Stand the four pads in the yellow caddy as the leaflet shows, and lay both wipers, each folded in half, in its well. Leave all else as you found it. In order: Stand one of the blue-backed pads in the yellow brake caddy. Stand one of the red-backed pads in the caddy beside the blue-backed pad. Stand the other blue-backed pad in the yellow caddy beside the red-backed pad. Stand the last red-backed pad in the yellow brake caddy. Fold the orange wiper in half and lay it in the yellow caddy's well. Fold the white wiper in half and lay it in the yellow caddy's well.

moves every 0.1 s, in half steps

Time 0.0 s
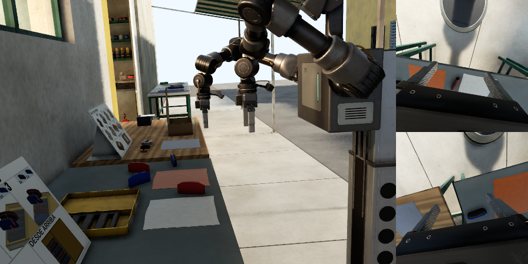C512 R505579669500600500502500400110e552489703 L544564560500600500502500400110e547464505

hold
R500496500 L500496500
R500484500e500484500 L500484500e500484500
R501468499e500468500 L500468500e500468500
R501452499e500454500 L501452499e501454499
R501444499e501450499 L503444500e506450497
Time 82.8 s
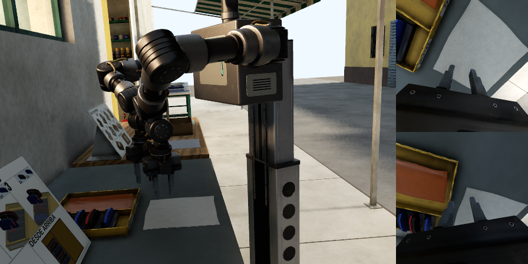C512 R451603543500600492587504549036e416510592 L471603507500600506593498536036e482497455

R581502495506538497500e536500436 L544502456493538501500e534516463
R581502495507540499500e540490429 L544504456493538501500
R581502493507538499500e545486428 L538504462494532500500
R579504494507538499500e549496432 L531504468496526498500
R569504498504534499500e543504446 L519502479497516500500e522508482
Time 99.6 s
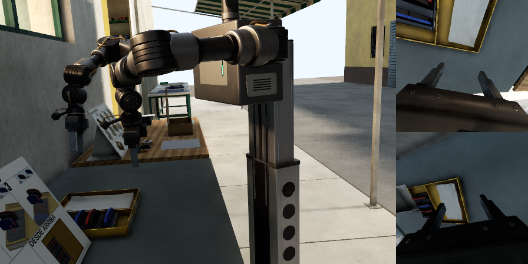C512 R381579571501597474494526596080e406483638 L445579532499597526494474596080e476495464

hold
R501500499
hold
hold
hold
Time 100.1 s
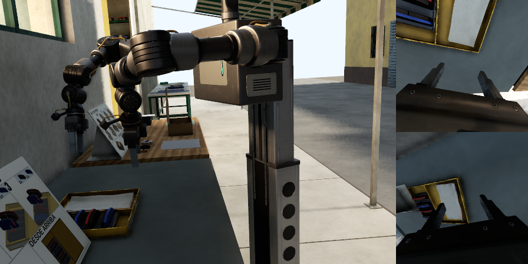C512 R381579571502597474494526596080e406483638 L445579533499597526494474596080e475495464

hold
hold
hold
hold
hold
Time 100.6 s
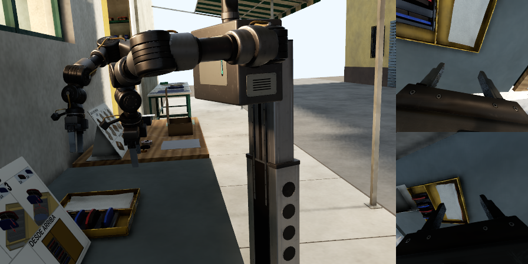C512 R381579571502597474494526596080e406483638 L445579533499597526494474596080e475495464

hold
hold
hold
hold
hold
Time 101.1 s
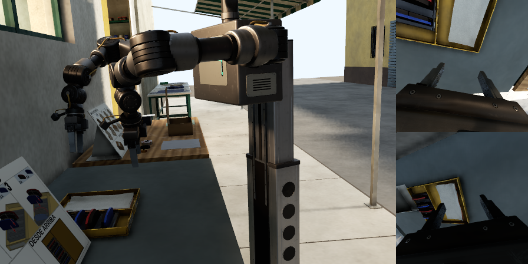C512 R381579571502597474494526596080e406483638 L445579533499597526494474596080e475495464

done
